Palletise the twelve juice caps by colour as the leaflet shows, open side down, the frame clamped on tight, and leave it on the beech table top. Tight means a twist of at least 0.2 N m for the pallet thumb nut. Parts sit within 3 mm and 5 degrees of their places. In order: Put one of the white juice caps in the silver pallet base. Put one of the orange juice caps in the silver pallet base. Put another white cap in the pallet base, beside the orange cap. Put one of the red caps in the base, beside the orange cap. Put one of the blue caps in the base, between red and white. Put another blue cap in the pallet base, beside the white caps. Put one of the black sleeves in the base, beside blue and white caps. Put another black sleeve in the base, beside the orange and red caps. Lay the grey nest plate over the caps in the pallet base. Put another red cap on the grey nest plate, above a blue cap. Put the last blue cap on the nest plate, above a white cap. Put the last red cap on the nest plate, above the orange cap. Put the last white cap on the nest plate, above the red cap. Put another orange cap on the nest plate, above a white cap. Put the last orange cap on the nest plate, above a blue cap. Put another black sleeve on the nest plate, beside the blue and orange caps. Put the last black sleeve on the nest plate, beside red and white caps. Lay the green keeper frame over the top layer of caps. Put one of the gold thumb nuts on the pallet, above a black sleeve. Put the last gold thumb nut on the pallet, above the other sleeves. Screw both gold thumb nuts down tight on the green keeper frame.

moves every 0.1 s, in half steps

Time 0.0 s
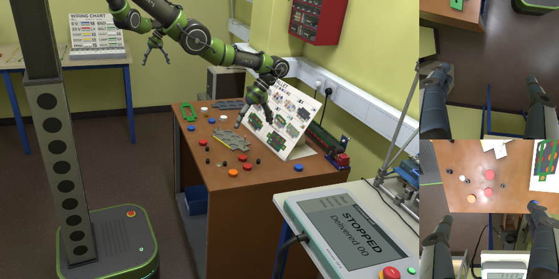C531 R549650542500600500593500538126t500425646i512574647m488574647e487564526 L425650729500600500407500462126t500575645i512426647m488426647e402577660

R496498498t500501500i500499500m500499500 L498498497t500499500i500501500m500501500
R495510489501494492500t500509500i500491500m500491500 L508496494505508497500t500491500i500509500m500509500
R485528476505486479500t500512500i500488500m500488500 L525492487513522494500t500488500i500512500m500512500
R472540461506476471500t500511500i500489500m500489500 L550492477513536494500t500489500i500511500m500511500
R460544447505470465500t500510499i500490499m500490499 L572490466505544497500t500489500i500511500m500511500
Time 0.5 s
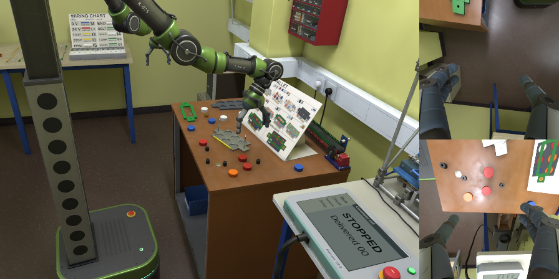C531 R547654539510600502589490545106t500438646i512561647m488561647e479573524 L430650727503600504404504473107t500563646i512439647m488439647e402580656

R447534432501462467500t500511500i500489500m500489500 L590486458498548501500t500489500i500511500m500511500
R432524418497458475500t500511500i500489500m500489500 L602482450493550505500t500489500i500511500m500511500
R420506407492454481500t500512500i500488500m500488500 L605478445493552505500t500489500i500511500m500511500
R408490398487452489500t500511500i500489500m500489500 L605476440495554503500t500489500i500511500m500511500
R400474394485452493500t500511500i500489500m500489500 L602472437497554500500t500489500i500511500m500511500
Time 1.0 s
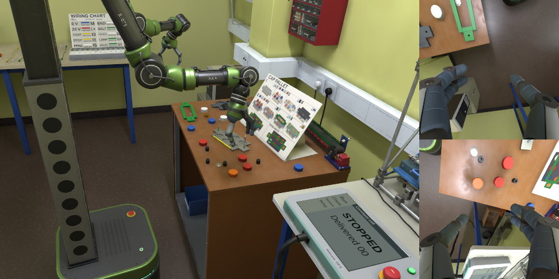C531 R534657523523597505570480568072t500455646i512544647m488544647e452590514 L449647718501600500400501507073t500546646i512456647m488456647e410580651

R398460391483456497500t500511500i500488500m500488500 L602470437499554498500t500499500i500501500m500501500
R398450394484460502500t500503500i500498500m500498500 L603468434499554498500t500493499i500506499m500506499
R400444397485464503500t500511498i500492499m500492499 L603464432499554498500t500496500i500504500m500504500
R402440400487466506500t500502500i500498500m500498500 L604460429499554498500t500493499i500506499m500506499
R405436403489470508500t500510498i500491499m500491499 L602456425500554497500t500484497i500513498m500513498
